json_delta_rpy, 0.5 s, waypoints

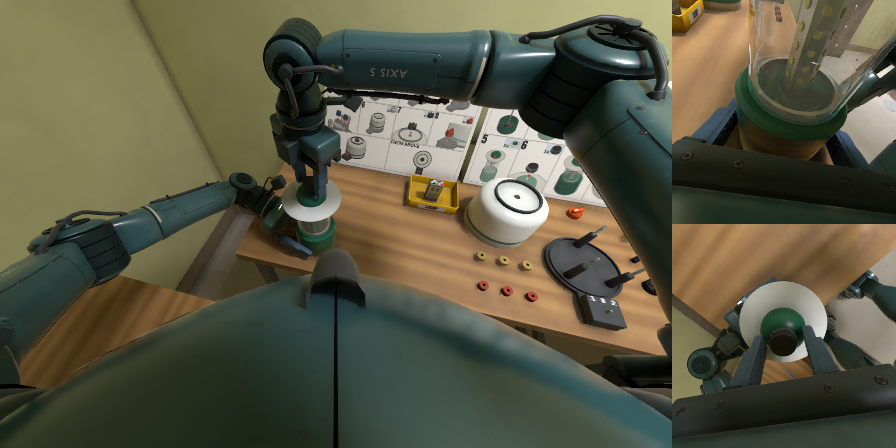R 434 47 208, 0 0 -100, -71 -71 0, 44. L 434 47 27, -38 -84 -38, -91 41 0, 91. Base. Head 0 55. Camera 101 0 549, 57 0 -82, 0 -100 0

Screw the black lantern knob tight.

{"right": {"position": {"x": 0.1, "y": 0.9, "z": 0.2}, "rotation": {"roll": 0.4, "pitch": 0.2, "yaw": 60.6}}, "left": {"position": {"x": 0.0, "y": -0.2, "z": 0.1}, "rotation": {"roll": 0.0, "pitch": 0.1, "yaw": 0.5}, "grip": 0.74}, "base": {"forward": -0.4, "left": 0.0, "turn_left": 0.0}}
